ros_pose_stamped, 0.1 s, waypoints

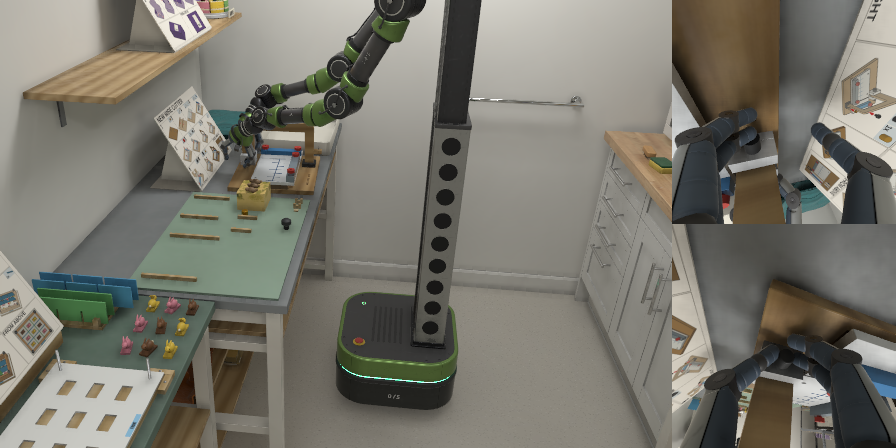R 639 -168 48, -8 47 -88, -88 -44 -15, 10, tips 0 -14 146, 12 12 146, -12 15 147. L 662 -52 56, 26 -27 -93, 96 1 26, 59, tips 0 39 145, 12 -37 147, -12 -38 147. Base. Camera 68 2134 949, 8 -88 -46, -99 -11 3
right_pose: {position: {x: 0.6387, y: -0.1677, z: 0.0476}, orientation: {x: -0.834, y: 0.494, z: 0.160, w: 0.185}}
right_gripper: {position: 0.0103}
right_thumb: {thumb_x: 0.0000, thumb_y: -0.0136, thumb_z: 0.1459}
right_index: {index_x: 0.0115, index_y: 0.0122, index_z: 0.1463}
right_middle: {middle_x: -0.0115, middle_y: 0.0154, middle_z: 0.1471}
left_pose: {position: {x: 0.6622, y: -0.0524, z: 0.0561}, orientation: {x: 0.705, y: 0.684, z: -0.001, w: 0.188}}
left_gripper: {position: 0.0594}
left_thumb: {thumb_x: 0.0000, thumb_y: 0.0389, thumb_z: 0.1453}
left_index: {index_x: 0.0115, index_y: -0.0374, index_z: 0.1466}
left_middle: {middle_x: -0.0115, middle_y: -0.0379, middle_z: 0.1466}
base: {forward: 0.0000, left: 0.0000, turn_left: 0.000}

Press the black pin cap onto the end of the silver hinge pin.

right_pose: {position: {x: 0.6385, y: -0.1658, z: 0.0473}, orientation: {x: -0.834, y: 0.496, z: 0.160, w: 0.185}}
right_gripper: {position: 0.0066}
right_thumb: {thumb_x: 0.0000, thumb_y: -0.0123, thumb_z: 0.1455}
right_index: {index_x: 0.0115, index_y: 0.0116, index_z: 0.1467}
right_middle: {middle_x: -0.0115, middle_y: 0.0122, middle_z: 0.1460}
left_pose: {position: {x: 0.6631, y: -0.0541, z: 0.0567}, orientation: {x: 0.703, y: 0.685, z: -0.002, w: 0.190}}
left_gripper: {position: 0.0596}
left_thumb: {thumb_x: 0.0000, thumb_y: 0.0391, thumb_z: 0.1453}
left_index: {index_x: 0.0115, index_y: -0.0378, index_z: 0.1467}
left_middle: {middle_x: -0.0115, middle_y: -0.0380, middle_z: 0.1469}
base: {forward: 0.0000, left: 0.0001, turn_left: 0.000}
